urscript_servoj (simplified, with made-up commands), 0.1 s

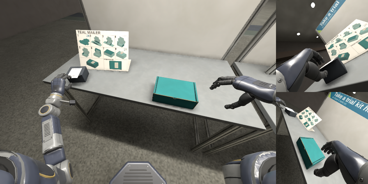R joints 104 67 -51 122 102 -79 -12, 363 -330 1086, 31 14 -94, 85 40 34, 72, tips 15 3 125, 21 91 125, 4 90 126, -13 90 122, -27 92 108. L joints 64 25 -35 76 110 -26 -93, 614 459 939, 88 6 -47, -47 -3 -88, 29, tips 15 -25 125, 21 -69 126, 4 -70 125, -13 -70 122, -27 -72 109. Torso joints 541. Base. Head 0 49. Camera 110 0 1400, 66 0 -75, 0 -100 0
right: servoj([1.8222, 1.1638, -0.8884, 2.1259, 1.7794, -1.3769, -0.2177])
right: rq_move(63)
right: set_thumb([0.015, 0.003, 0.125])
right: set_index([0.021, 0.091, 0.125])
right: set_middle([0.004, 0.090, 0.126])
right: set_ring([-0.013, 0.090, 0.122])
right: set_little([-0.027, 0.092, 0.108])
left: servoj([1.1137, 0.4312, -0.6037, 1.3307, 1.9277, -0.4534, -1.6218])
left: rq_move(177)
left: set_thumb([0.015, -0.025, 0.125])
left: set_index([0.021, -0.069, 0.126])
left: set_middle([0.004, -0.070, 0.125])
left: set_ring([-0.013, -0.070, 0.122])
left: set_little([-0.027, -0.072, 0.109])
set_torso([0.541])
set_base([0.000, 0.000, 0.0000])
set_head([0.0010, 0.8496])

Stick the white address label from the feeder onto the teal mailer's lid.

right: servoj([1.8209, 1.1642, -0.8893, 2.1254, 1.7782, -1.3762, -0.2172])
right: rq_move(64)
right: set_ring([-0.013, 0.091, 0.122])
left: servoj([1.0572, 0.4691, -0.5761, 1.2773, 1.9668, -0.4358, -1.6576])
left: rq_move(193)
left: set_thumb([0.015, -0.030, 0.124])
left: set_index([0.021, -0.065, 0.125])
left: set_middle([0.004, -0.068, 0.125])
left: set_ring([-0.013, -0.067, 0.122])
left: set_little([-0.027, -0.069, 0.109])
set_base([0.000, 0.000, 0.0001])
set_head([-0.0007, 0.8495])
